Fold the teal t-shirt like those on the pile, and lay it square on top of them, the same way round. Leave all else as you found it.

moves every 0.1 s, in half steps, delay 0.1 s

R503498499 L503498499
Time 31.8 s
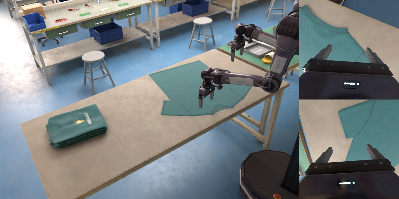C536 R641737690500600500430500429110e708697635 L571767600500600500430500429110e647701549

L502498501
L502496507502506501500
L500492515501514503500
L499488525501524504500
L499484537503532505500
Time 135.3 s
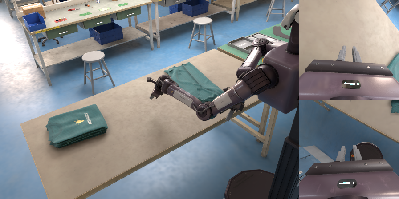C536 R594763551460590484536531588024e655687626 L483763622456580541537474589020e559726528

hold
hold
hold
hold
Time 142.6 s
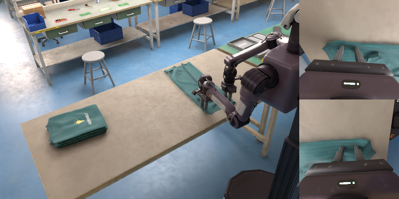C536 R615787632500600500539500408034e680685640 L571786613499600500462499592034e603745530

R513502491 L514502488
R518502489500498500500 L519502485501496498500
R523502488500496500500 L524502482501496498500
R525502487500494500500 L527502479500496500500
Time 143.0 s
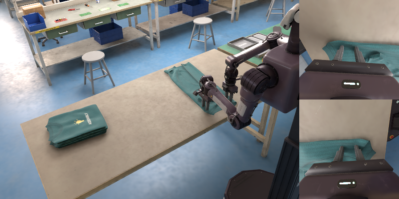C536 R617787631500600501540501408034e682685641 L573786611500600500459500591034e605745528

R527502487 L530502478500496500500
R528502485498496499500e513494504 L530502478498494499500
R528502484498494499500 L532502477498494499500
R530502484501494498500 L533502475500494500500
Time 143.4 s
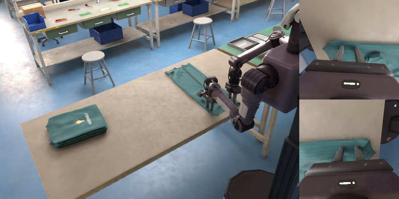C536 R622787628499600500544500410034e686684642 L579786607500600500456500590034e608746523

R533502483501494498500 L534502473500494500500
R533502483500494500500 L534502473
R533502483500494500500 L535502473499496497500
R532502485501494498500 L533502475499494497500
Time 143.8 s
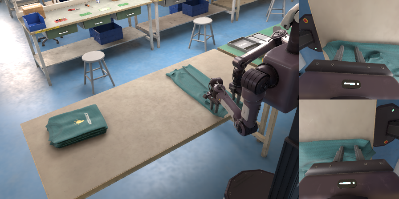C536 R628787625499600500548501412034e691683643 L586786602499600501453499588034e610747517

R530502484 L532502477500494500500
R528502484498496499500 L530502476500494500500
R526502485498494499500 L530502478498494499500
R525502487500494500500 L527502479498496499500
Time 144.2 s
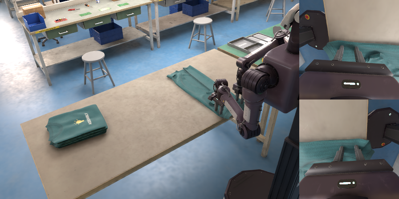C536 R634787622500600500551500414034e695683643 L593786598500600501449499586034e612748511

R523502488 L523502480500496500500
R518502489501498498500 L520502483
R516502488501496498500 L517502486498498499500
L511502491
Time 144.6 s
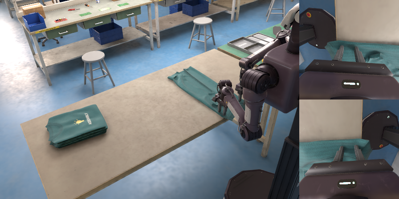C536 R638787620500600500553500415034e698683644 L598786595499600501447499585034e613748507

R506502495 L504502493
hold
L501502496
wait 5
R503490497500500500503 L501490496
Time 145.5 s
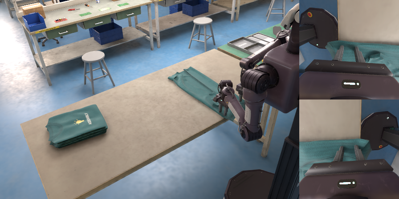C536 R638787620500600501554501416034e699683644 L598786594500600500447500585034e613748506

R503476499 L501476498
R496452505 L496452507
R489436515e501464503 L489438515
R481454528e493468502 L480454523e497500545
